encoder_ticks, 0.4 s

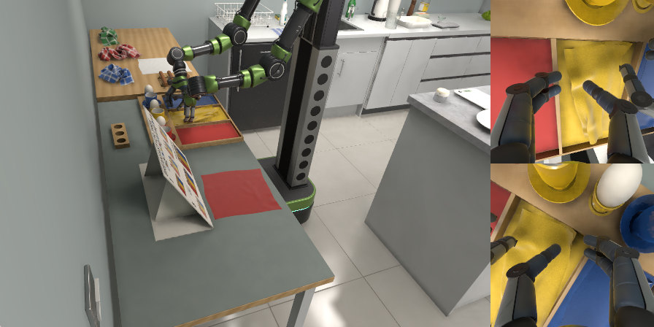R joints -13 24 61 43 -84 55, 627 -8 858, 33 18 -93, 57 -82 5, 34, tips 0 -26 146, 12 25 147, -12 25 147. L joints 0 18 68 52 -85 79, 593 104 855, 12 -21 -97, -8 -98 20, 32, tips 0 25 146, 12 -24 147, -12 -24 146. Torso joints 726. Base. Camera 926 1543 1685, -34 -73 -60, -93 36 8
1904,2318,2739,2532,1096,2670,34,0,-26,146,12,25,147,-12,25,147,2046,2249,2824,2642,1082,2942,32,0,25,146,12,-24,147,-12,-24,146,726,0,0,2048

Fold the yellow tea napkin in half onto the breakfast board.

1904,2314,2757,2531,1086,2679,38,0,-29,146,12,28,147,-12,28,147,2045,2242,2844,2644,1077,2961,38,0,29,146,12,-28,147,-12,-28,146,726,0,0,2048
